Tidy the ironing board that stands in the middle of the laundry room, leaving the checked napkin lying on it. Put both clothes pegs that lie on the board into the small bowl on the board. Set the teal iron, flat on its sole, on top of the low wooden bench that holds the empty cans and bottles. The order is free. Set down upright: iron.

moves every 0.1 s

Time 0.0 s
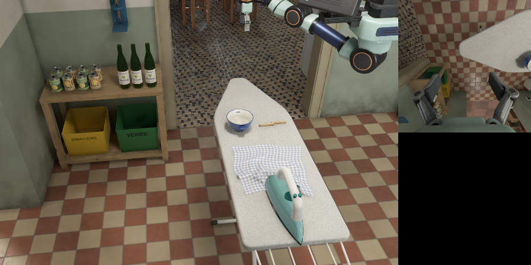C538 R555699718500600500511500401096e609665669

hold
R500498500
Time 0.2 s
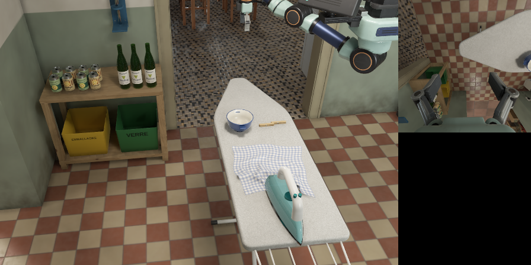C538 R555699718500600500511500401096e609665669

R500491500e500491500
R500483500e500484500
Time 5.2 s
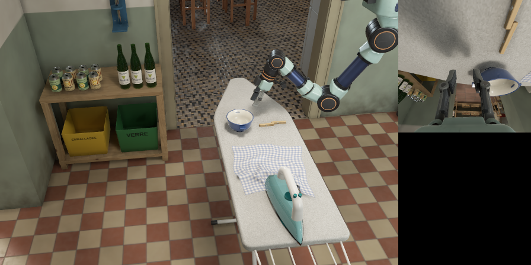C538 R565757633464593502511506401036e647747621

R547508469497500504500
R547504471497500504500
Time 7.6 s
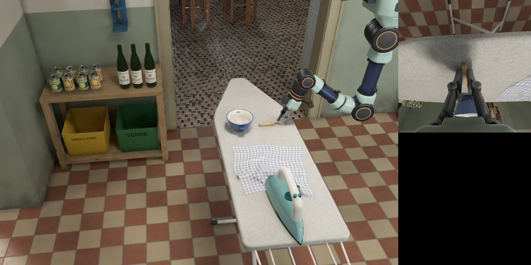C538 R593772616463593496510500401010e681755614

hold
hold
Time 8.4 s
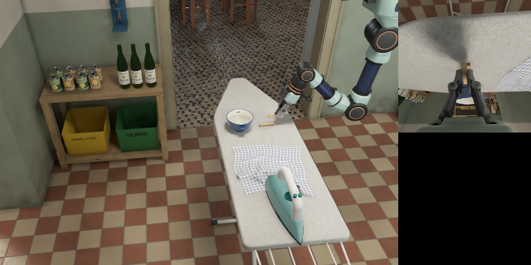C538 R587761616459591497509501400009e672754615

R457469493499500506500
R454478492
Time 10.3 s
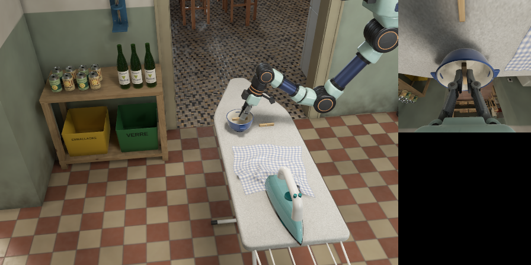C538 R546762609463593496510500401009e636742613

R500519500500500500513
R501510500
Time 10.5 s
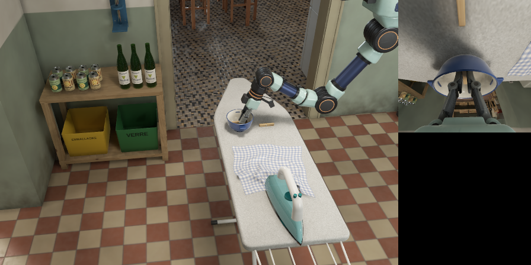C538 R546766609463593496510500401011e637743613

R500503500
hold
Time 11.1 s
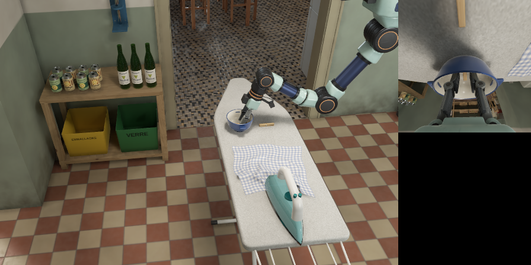C538 R546764609463593496510500401022e637743613

R500461499
R506459500
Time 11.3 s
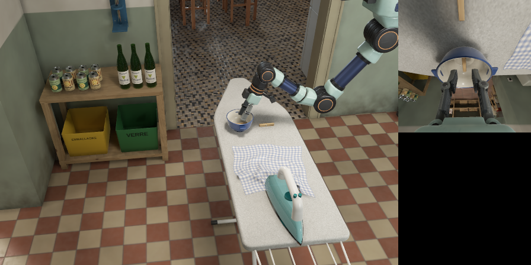C538 R546756609462592497510501401037e635742613

R521470503500500502500
R538490505500500503500
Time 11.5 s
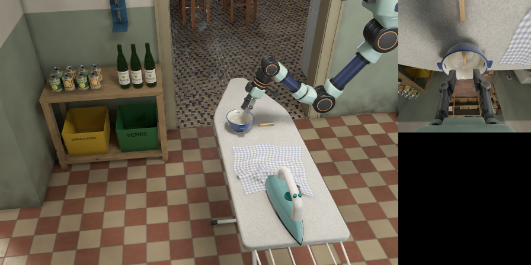C538 R551750609460592497510501401037e635741613

R549508505
R548514505
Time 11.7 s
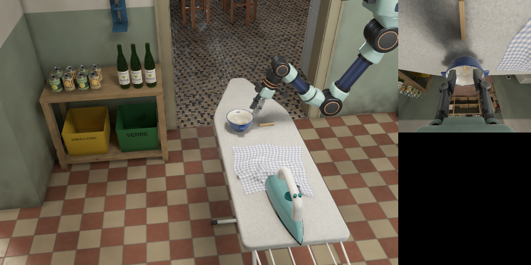C538 R559752610459591497510501401037e643746613

R541516504
R535514503500500498500
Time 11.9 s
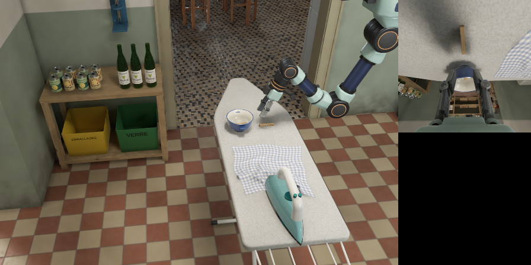C538 R570756611459591497510501401037e652750614

R525510502
R517507501500500498500
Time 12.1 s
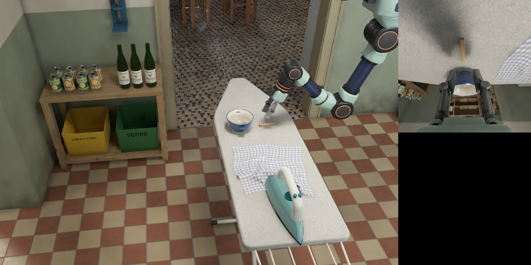C538 R574757611460592497510501401037e657751614

R508504500
R503502500
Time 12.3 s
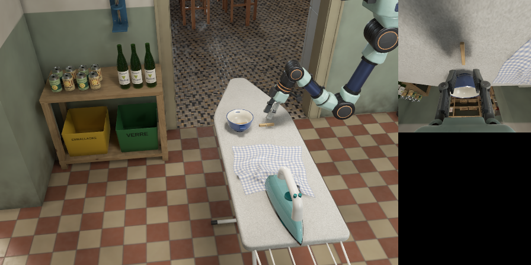C538 R576758611461592497510501401037e659752614

hold
hold
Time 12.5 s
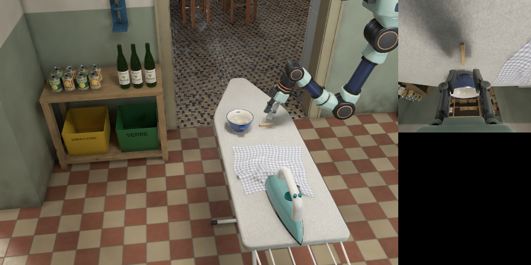C538 R576758611461592497510501401037e659752614

R500510501500500499500
R500521503499500498500
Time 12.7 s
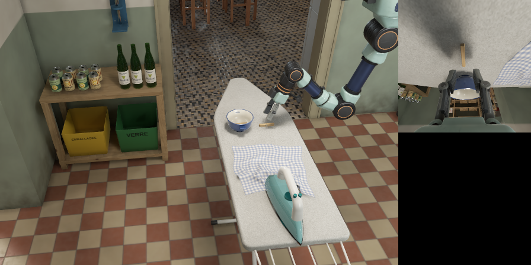C538 R576761611462592497510501401037e659752614

R502527503
R501526502
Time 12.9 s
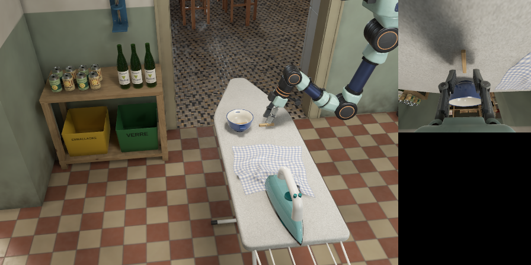C538 R576766612463593496510500401037e662753614

R501523501
R500516501
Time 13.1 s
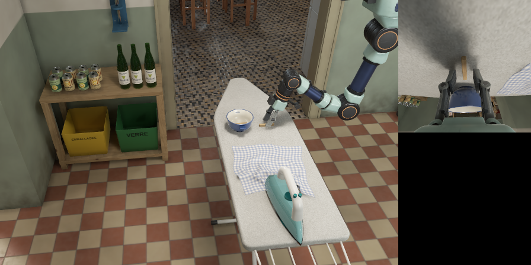C538 R576771612463593496510500401037e665753614

R501508501
hold
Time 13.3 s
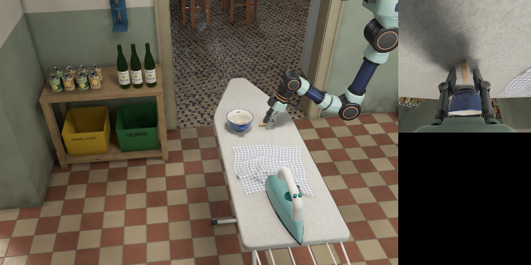C538 R576772612463593496510500401037e666753614

R500500500
R500500500500500499463
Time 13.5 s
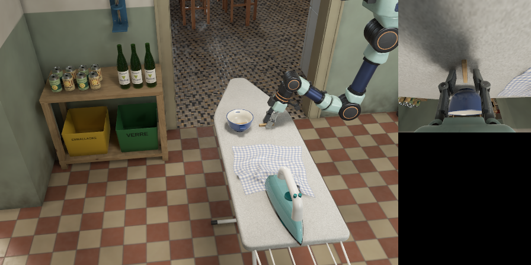C538 R576772612463593496510500401037e666753614

hold
hold
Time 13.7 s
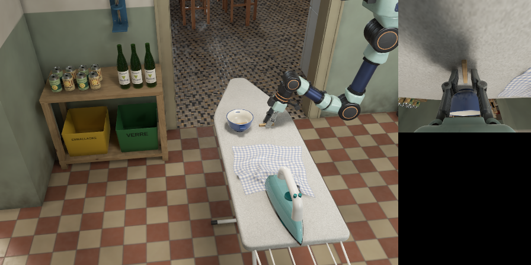C538 R576772612463593496510500401022e666753614

hold
hold
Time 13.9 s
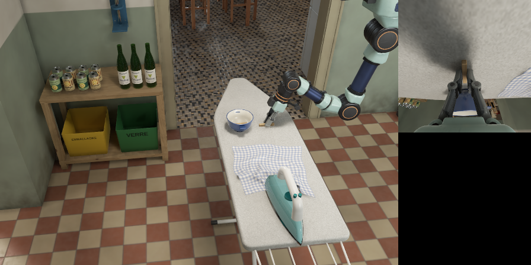C538 R576772612463593496510500401009e666753614

hold
hold
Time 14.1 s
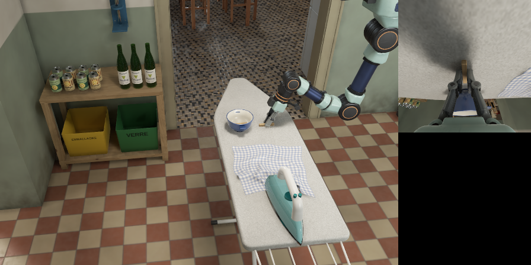C538 R576772612463593496510500401009e666753614

hold
R499488499500500501500
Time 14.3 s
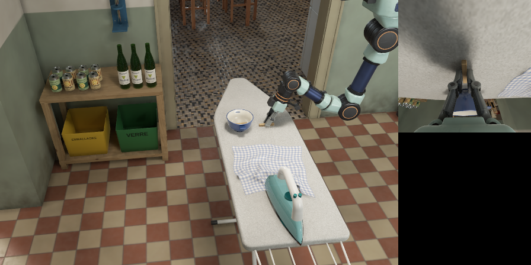C538 R576772612463593496510500401009e666753614

R499475499501500502500
R496460499500500505500
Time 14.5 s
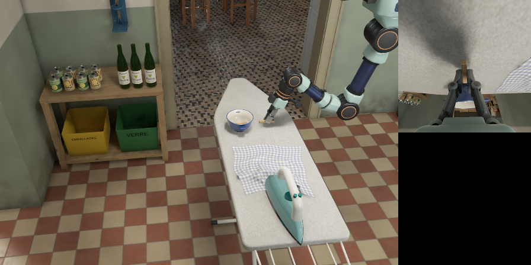C538 R576765612461592497510501401009e664753614

R492454499500499508500
R478459496500496506500
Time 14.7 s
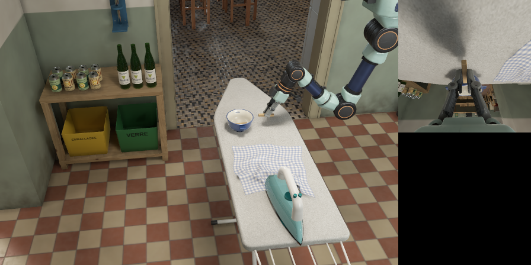C538 R574756612455589496511501401009e661752614

R464469493500492502500
R453483491501489498500
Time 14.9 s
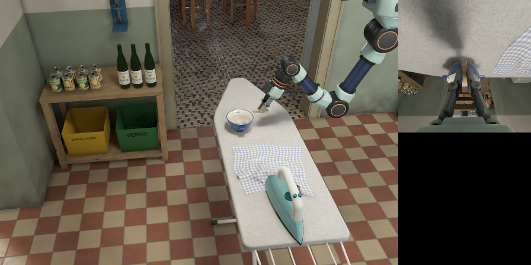C538 R566750610456590493517501402009e652750614

R451493490501488495500
R455499490501489495500
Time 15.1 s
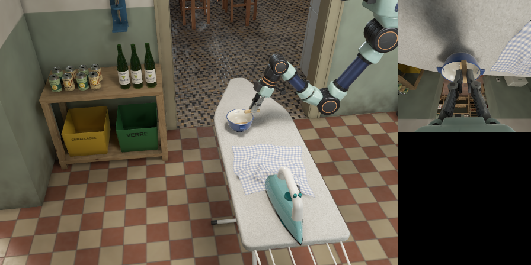C538 R558750609460591491524501403009e641745614

R463501492500491496500
R473503494500493498500
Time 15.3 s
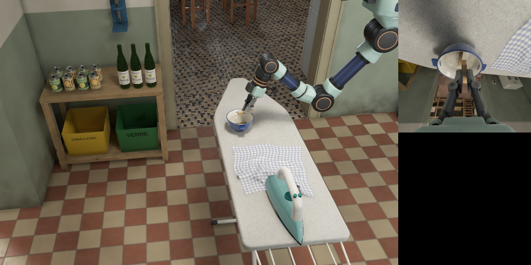C538 R550750607464592489530501405009e633741614

R482504496500496499500
R492503498500498500500
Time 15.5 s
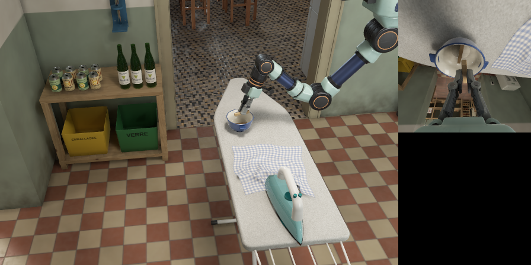C538 R545751606465593488534500406009e630738614

hold
R500500500
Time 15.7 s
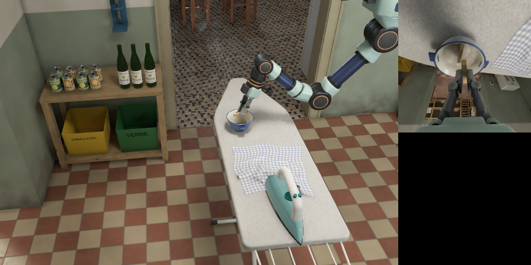C538 R545751606465593488534500406009e630738614

hold
R500502500
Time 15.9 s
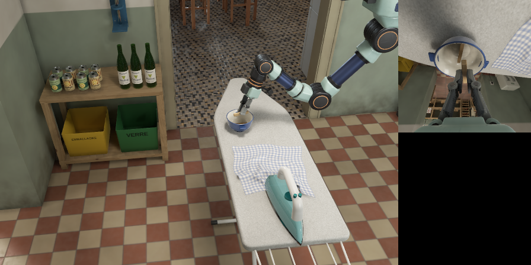C538 R545751606465593488534500406009e630738614

R500510500
R500520500
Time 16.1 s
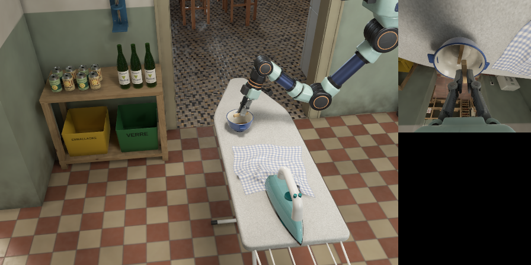C538 R545753606465593488534500406009e630739614

R500527500
R500528500499500501500
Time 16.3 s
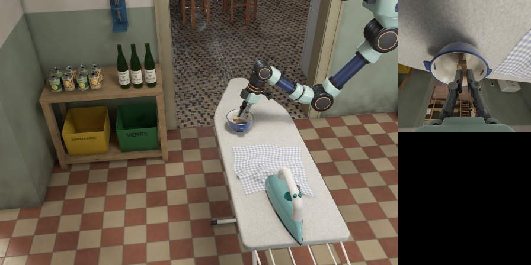C538 R545759606465593487534500406009e632740614

R500522500
R501516500500500500513
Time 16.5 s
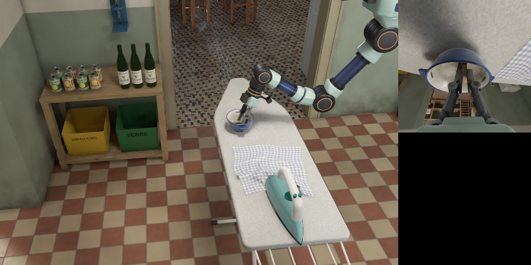C538 R545764606465593487534500406009e635741614

R500508500
hold
